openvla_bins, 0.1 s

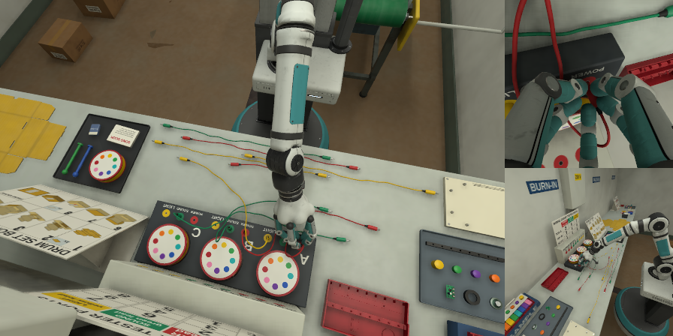R 128 197 725, 21 86 46, 24 41 -88, 17, tips 0 -16 146, 15 -5 146, 10 13 147, -10 13 147, -15 -5 146. Base. Camera 819, -6 -39 -92

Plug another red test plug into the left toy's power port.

128 128 128 129 128 128 4 128 128 128 128 128 128 128 128 128 128 128 128 128 128 128 128 128 128
